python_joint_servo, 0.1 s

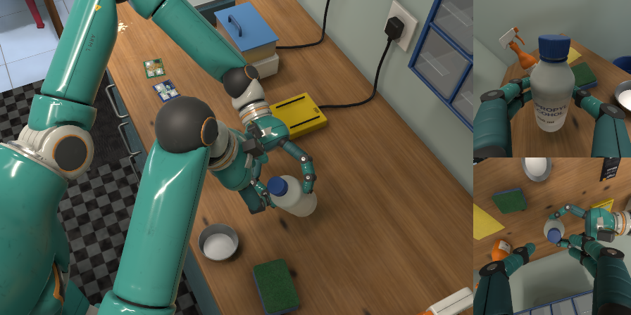R joints 133 3 -42 65 -111 98 150, 445 273 256, 31 37 -88, -49 85 19, 52, tips 0 -35 145, 12 34 147, -12 34 147. L joints 55 129 -55 120 -145 -34 -61, 487 332 142, 63 -68 -37, -76 -43 -49, 51, tips 0 34 145, 12 -34 147, -12 -34 147. Torso joints 380. Camera 542 -120 891, -19 54 -82, 94 33 0
right.servo_j([2.324, 0.053, -0.738, 1.139, -1.945, 1.713, 2.610])
right.gripper.move(0.052)
right.move_thumb(0.000, -0.035, 0.145)
right.move_index(0.012, 0.034, 0.147)
right.move_middle(-0.012, 0.034, 0.147)
left.servo_j([0.956, 2.251, -0.966, 2.088, -2.523, -0.594, -1.073])
left.gripper.move(0.051)
left.move_thumb(0.000, 0.034, 0.145)
left.move_index(0.012, -0.034, 0.147)
left.move_middle(-0.012, -0.034, 0.147)
torso.move(0.380)

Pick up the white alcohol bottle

right.servo_j([2.322, 0.051, -0.740, 1.137, -1.947, 1.708, 2.607])
right.gripper.move(0.050)
right.move_thumb(0.000, -0.033, 0.145)
right.move_index(0.012, 0.032, 0.147)
right.move_middle(-0.012, 0.032, 0.147)
left.servo_j([0.956, 2.252, -0.967, 2.088, -2.522, -0.594, -1.074])
left.gripper.move(0.036)
left.move_thumb(0.000, -0.008, 0.125)
left.move_index(0.012, 0.002, 0.134)
left.move_middle(-0.012, 0.002, 0.134)
